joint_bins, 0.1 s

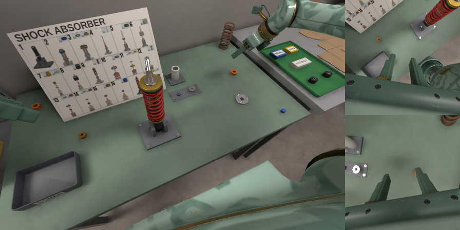R joints 102 72 -106 72 -87 58 -42, 587 -521 148, 45 18 -87, 34 -94 -2, 56. L joints 131 56 -93 134 -100 90 4, 392 151 339, 24 -27 -93, -75 -66 0, 32. Torso joints 263. Camera 162 -27 544, 50 -21 -84, -39 -92 0

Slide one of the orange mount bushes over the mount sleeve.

112 122 130 116 137 106 140 130 129 142 125 121 127 135 104 74 128
